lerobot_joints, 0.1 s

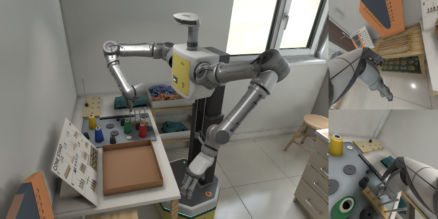R joints 88 39 -111 121 -103 98 6, 395 -217 146, 1 -9 -100, 12 -99 9, 12, tips 15 31 134, 16 70 135, 7 47 80, -11 43 71. L joints 35 122 -77 111 -113 15 -124, 378 619 213, 0 0 -100, -92 -40 0, 104, tips 9 10 133, 25 -112 135, 6 -113 135, -11 -113 131. Torso joints 771. Base. Camera 784 1188 948, -37 -79 -49, -91 42 2
{"right_j1.pos": 88.1, "right_j2.pos": 39.0, "right_j3.pos": -111.1, "right_j4.pos": 121.0, "right_j5.pos": -102.9, "right_j6.pos": 97.6, "right_j7.pos": 5.7, "right_grip.pos": 11, "right_thumb_x.pos": 15.3, "right_thumb_y.pos": 31.0, "right_thumb_z.pos": 134.5, "right_index_x.pos": 16.5, "right_index_y.pos": 70.4, "right_index_z.pos": 135.3, "right_middle_x.pos": 6.8, "right_middle_y.pos": 47.3, "right_middle_z.pos": 80.4, "right_ring_x.pos": -10.8, "right_ring_y.pos": 43.4, "right_ring_z.pos": 71.3, "left_j1.pos": 35.3, "left_j2.pos": 121.6, "left_j3.pos": -77.4, "left_j4.pos": 111.3, "left_j5.pos": -113.2, "left_j6.pos": 15.1, "left_j7.pos": -124.0, "left_grip.pos": 100, "left_thumb_x.pos": 8.8, "left_thumb_y.pos": 10.0, "left_thumb_z.pos": 133.1, "left_index_x.pos": 24.9, "left_index_y.pos": -112.4, "left_index_z.pos": 134.9, "left_middle_x.pos": 6.5, "left_middle_y.pos": -112.6, "left_middle_z.pos": 135.3, "left_ring_x.pos": -11.4, "left_ring_y.pos": -113.2, "left_ring_z.pos": 131.3, "t1.pos": 771.0, "forward.pos": 0.0, "left.pos": 0.0, "turn_left.pos": 0.0}

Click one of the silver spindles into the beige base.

{"right_j1.pos": 86.8, "right_j2.pos": 38.2, "right_j3.pos": -111.7, "right_j4.pos": 120.2, "right_j5.pos": -104.3, "right_j6.pos": 97.1, "right_j7.pos": 6.2, "right_grip.pos": 11, "right_thumb_x.pos": 15.0, "right_thumb_y.pos": 31.0, "right_thumb_z.pos": 134.5, "right_index_x.pos": 15.8, "right_index_y.pos": 70.3, "right_index_z.pos": 135.6, "right_middle_x.pos": 6.7, "right_middle_y.pos": 47.1, "right_middle_z.pos": 80.1, "right_ring_x.pos": -10.8, "right_ring_y.pos": 43.5, "right_ring_z.pos": 71.1, "left_j1.pos": 35.3, "left_j2.pos": 121.6, "left_j3.pos": -77.5, "left_j4.pos": 111.3, "left_j5.pos": -113.3, "left_j6.pos": 15.0, "left_j7.pos": -123.9, "left_grip.pos": 100, "left_thumb_x.pos": 8.8, "left_thumb_y.pos": 9.9, "left_thumb_z.pos": 133.1, "left_index_x.pos": 24.9, "left_index_y.pos": -112.5, "left_index_z.pos": 134.8, "left_middle_x.pos": 6.5, "left_middle_y.pos": -112.6, "left_middle_z.pos": 135.3, "left_ring_x.pos": -11.4, "left_ring_y.pos": -113.2, "left_ring_z.pos": 131.3, "t1.pos": 771.1, "forward.pos": 0.0, "left.pos": -0.1, "turn_left.pos": 0.0}
